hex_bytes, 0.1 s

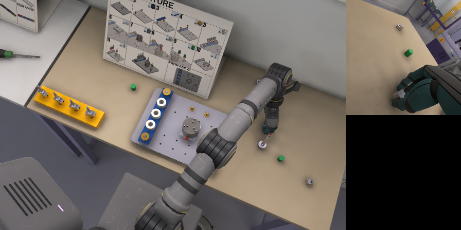R 332 1111 416, 0 99 12, -4 12 -99, 12, tips 12 28 105, 18 56 106, 3 50 105. Base. Camera 1126, 1 93 38, 100 -1 0

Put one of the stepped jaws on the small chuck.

7F37ED7D07FC7FE7E4FFF800800800800800800800800800800800800
